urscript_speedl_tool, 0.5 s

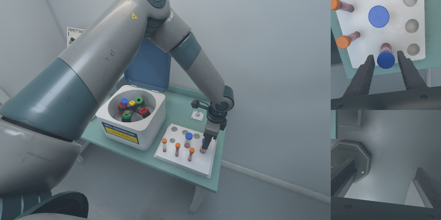R 534 207 104, 0 100 0, 94 0 -35, 128. L 184 571 361, 0 100 0, 38 0 93, 48. Base. Head 21 45. Camera 687, 0 71 70, 100 0 0

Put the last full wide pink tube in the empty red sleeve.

speedl(in_tool([0.000, 0.000, 0.000, 0.00, 0.00, 0.00]), a=5) # right
rq_move(0) # right
speedl(in_tool([0.001, -0.001, -0.014, 0.00, -0.01, 0.00]), a=5) # left
rq_move(199) # left
set_base([0.000, 0.000, 0.000])
set_head([0.00, 0.00])
